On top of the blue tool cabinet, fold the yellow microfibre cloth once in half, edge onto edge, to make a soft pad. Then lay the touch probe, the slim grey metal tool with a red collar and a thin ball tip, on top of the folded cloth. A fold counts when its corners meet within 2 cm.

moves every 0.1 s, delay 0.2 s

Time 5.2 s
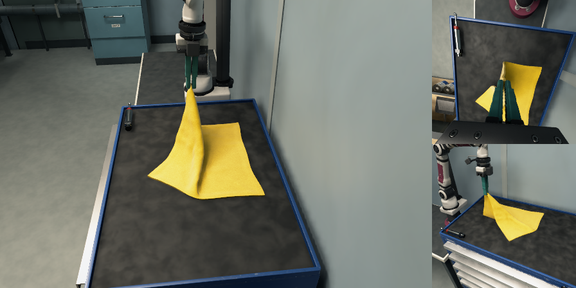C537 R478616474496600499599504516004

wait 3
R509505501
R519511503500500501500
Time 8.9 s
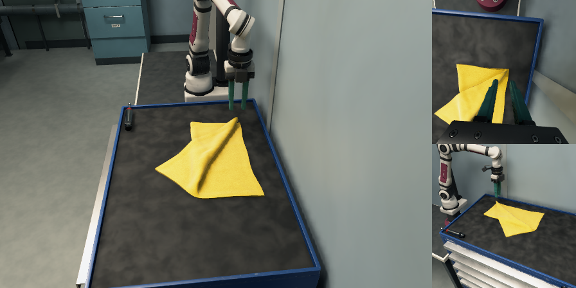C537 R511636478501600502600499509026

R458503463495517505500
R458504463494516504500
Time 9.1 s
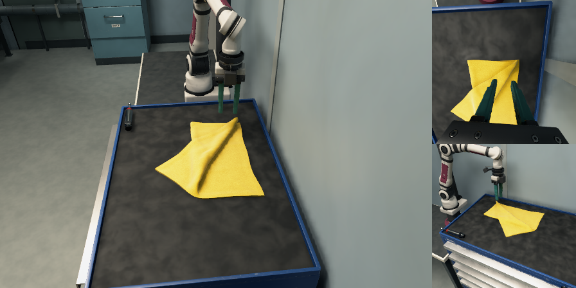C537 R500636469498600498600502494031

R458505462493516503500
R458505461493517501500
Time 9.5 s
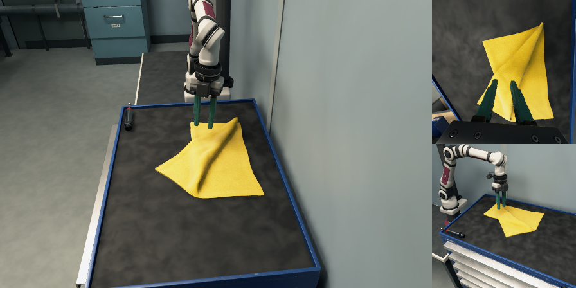C537 R483638453493600492595504469029

R458504463492516499504
R460504464492516499500
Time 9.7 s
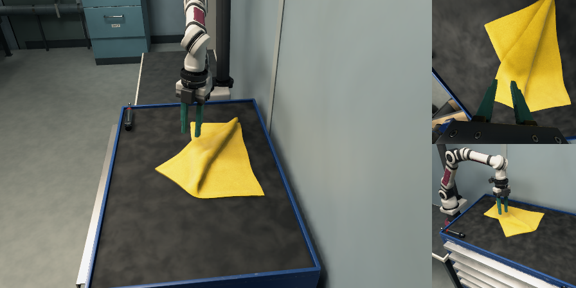C537 R477638447494599490592502461029

R467509469495514499500
R478518479499509500497
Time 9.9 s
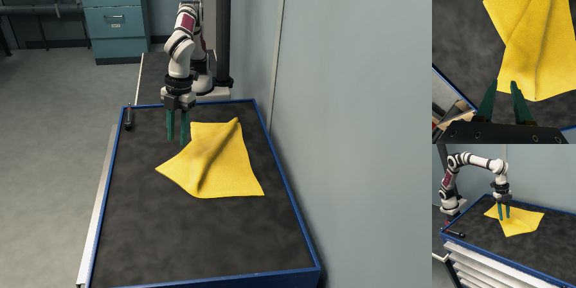C537 R466639437494599485585497448029

R488524488501504500500
R495524495502501500500
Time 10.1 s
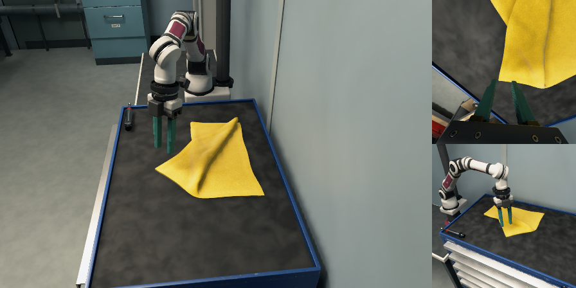C537 R460642431494599484580495440033

R499518499502500500500
hold
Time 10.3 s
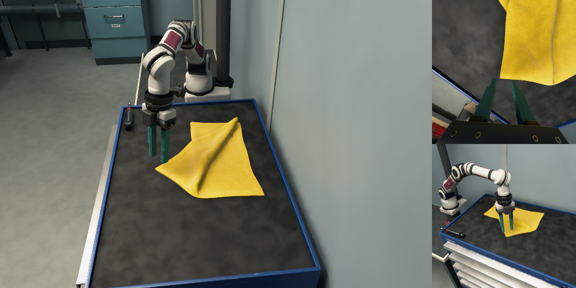C537 R458647429494599486579496438030

R500502499
hold
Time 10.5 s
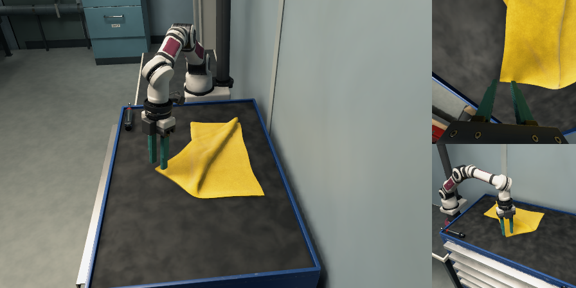C537 R458650429494599487579497438030

hold
hold
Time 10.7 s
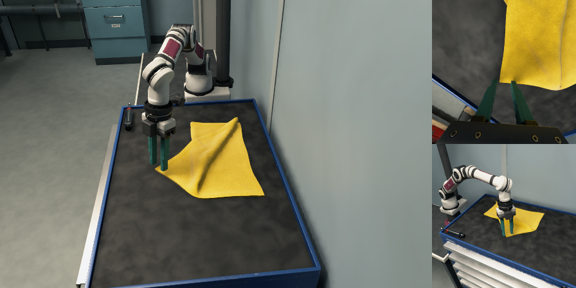C537 R458650429494599487579497438030

hold
R499502501
R498506502
R498508501
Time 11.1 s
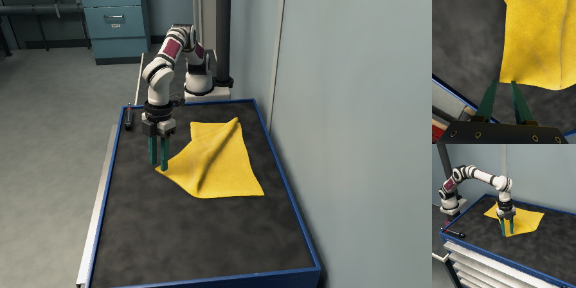C537 R458651429494599487579497438030

R499508501
R500507500
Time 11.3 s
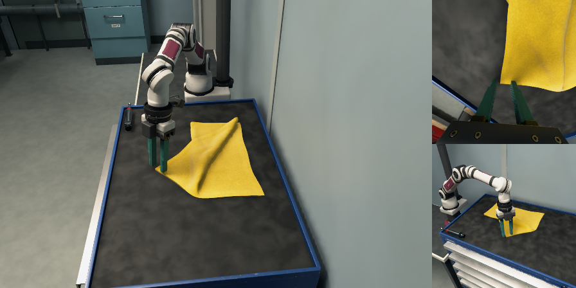C537 R457652430494599487579497438030

R500505500
R500505500501500500494
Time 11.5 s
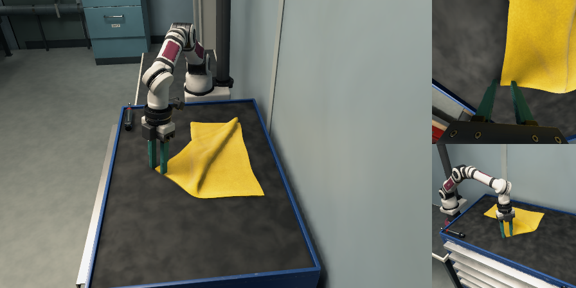C537 R457654430494599487579497438030

R501504499
R502503498501500500488
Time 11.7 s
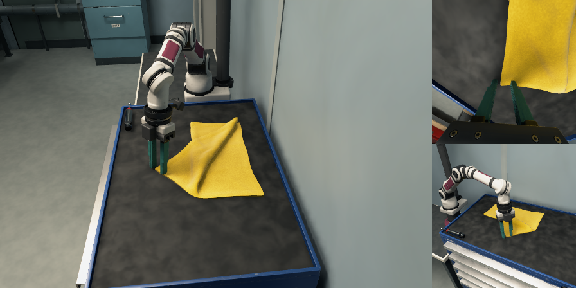C537 R457654430494599487579496438030

R502502499
R502503499500500501493
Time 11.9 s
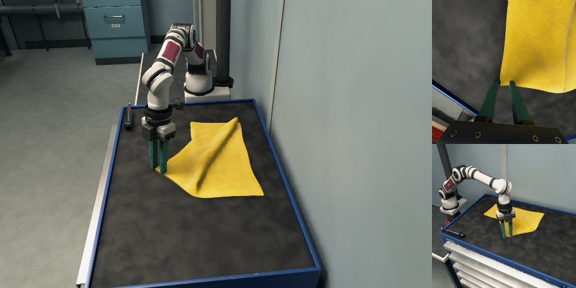C537 R458654429494599487579496438019

R502503498
R502502498501500500496
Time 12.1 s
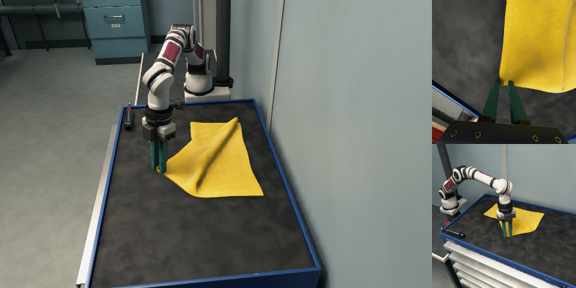C537 R458654429494599487579497438012

R502503498501500500500
R502503498500500500495
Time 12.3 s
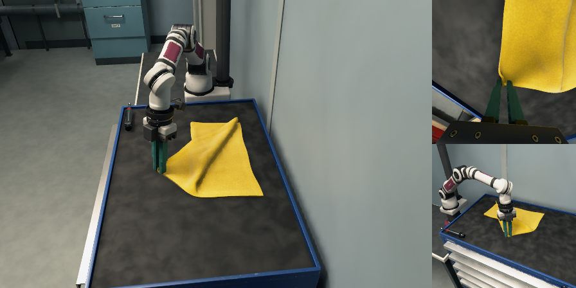C537 R459654429494599487579497438007

R503503498
R502503498
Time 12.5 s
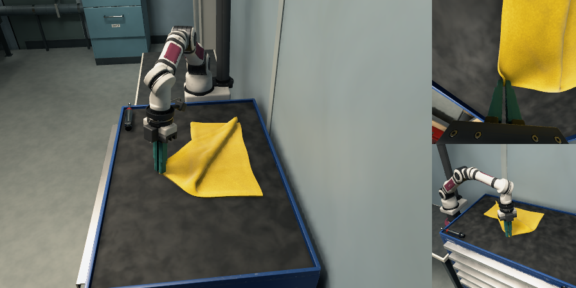C537 R459654428494599487579497438003

hold
hold
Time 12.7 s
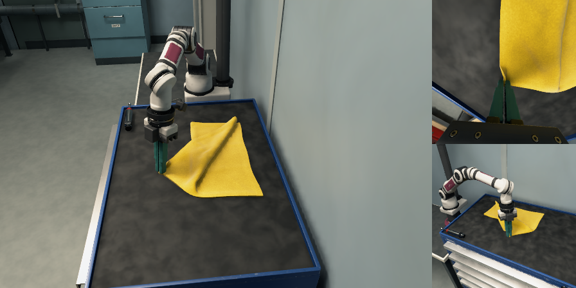C537 R459654428494599487579497438003

hold
R507496499499498500500
R514488499498496501500
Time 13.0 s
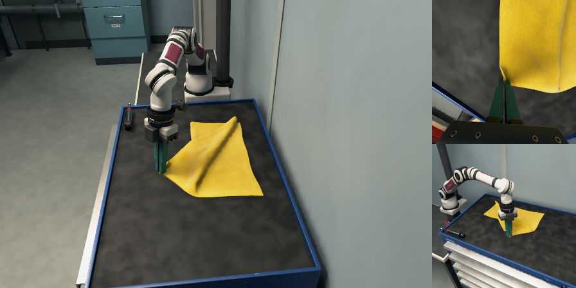C537 R459654428494599487579497438003

R521477498497494501500
R527469498496492501500
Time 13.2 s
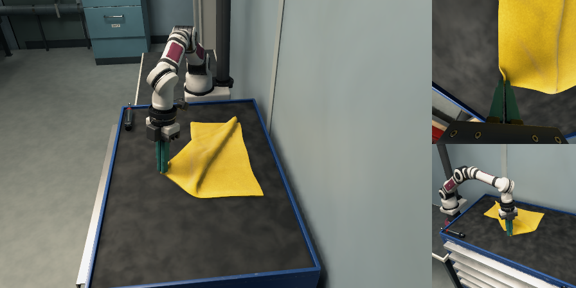C537 R461652428494599486580497440003

R531464498495490501500
R534464497495489501500
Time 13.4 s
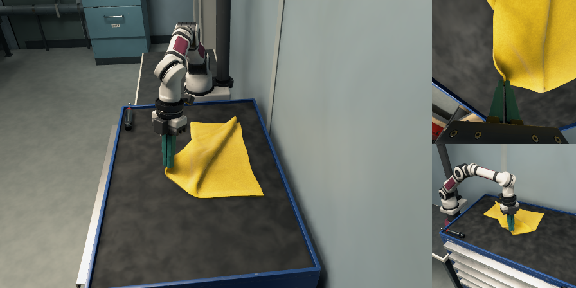C537 R468645427493598482584496446003

R533467493493488502500
R531469489490488502500
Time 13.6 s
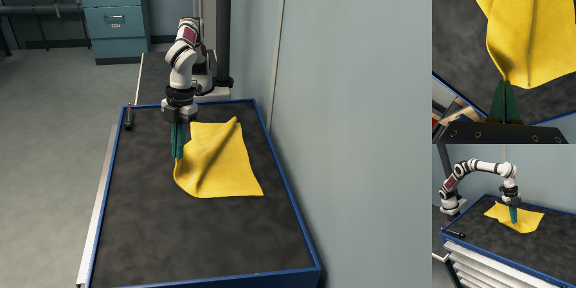C537 R473639427494597479587495451003

R530472487490488501500
R527476488490488501500
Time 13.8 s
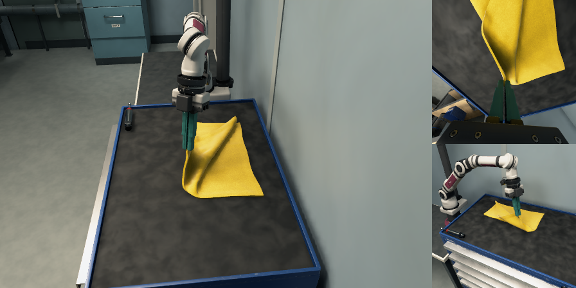C537 R480632425494596473591494459003

R520482490492490501500
R513488494495494501500
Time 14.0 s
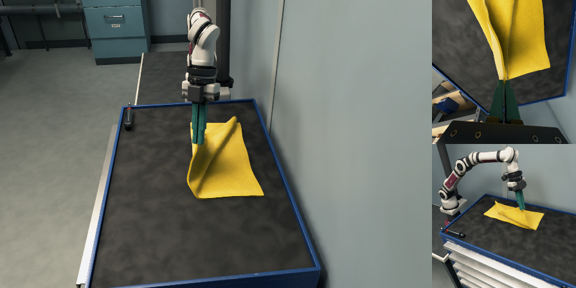C537 R488625422496593464595492470003

R506493497497497500500
hold
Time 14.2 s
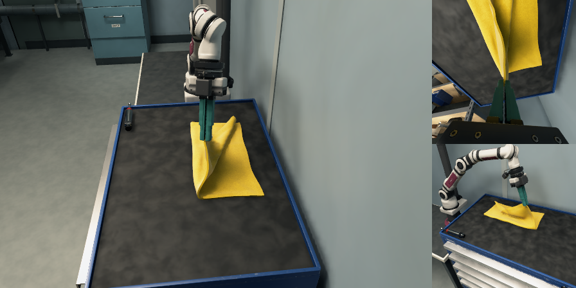C537 R490622421498592460596491474003

hold
hold
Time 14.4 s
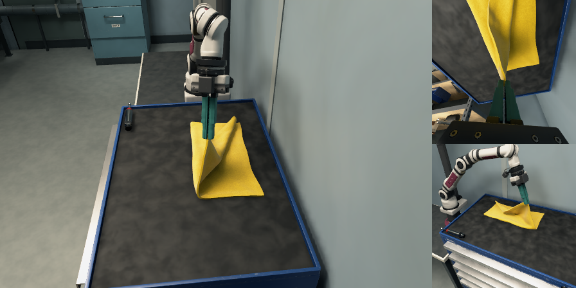C537 R491621421498591459597491476003

hold
hold
